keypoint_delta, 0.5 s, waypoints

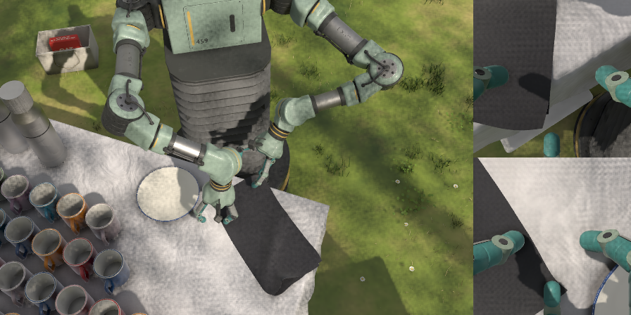R -124 1259 648, -18 98 -10, -85 -10 51, 60, tips 0 -38 147, 33 19 147, -34 19 146. L -16 1265 790, -52 76 -39, -82 -32 47, 90, tips 0 53 147, 46 -27 147, -46 -27 147. Camera 1278, -4 83 56, 100 5 0

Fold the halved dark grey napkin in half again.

R499502500503500497496500502t500500500i500500500m500502501 L479510467507503497494498504t500495500i494503499m505504500
